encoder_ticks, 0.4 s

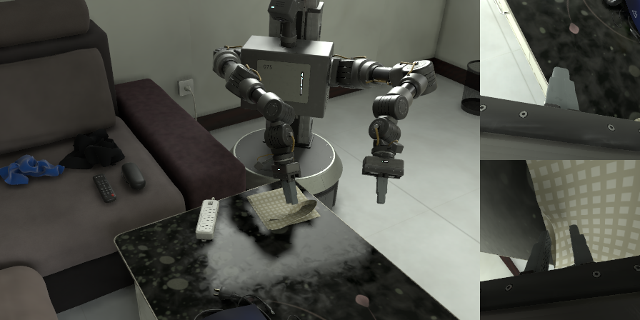R joints 103 -22 -120 35 -49 22 33, 706 146 55, 38 31 -87, -67 -55 -49, 28. L joints 116 42 -120 78 -44 -11 -44, 772 413 158, 76 7 -64, 14 -99 7, 0. Torso joints 211. Camera 2007 321 1026, -82 -22 -53, -26 97 0
3220,1800,685,2447,1490,2300,2421,28,3373,2527,680,2934,1547,1920,1542,0,211

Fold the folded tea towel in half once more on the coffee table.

3211,1813,711,2458,1540,2238,2422,52,3373,2528,680,2934,1547,1920,1542,1,211
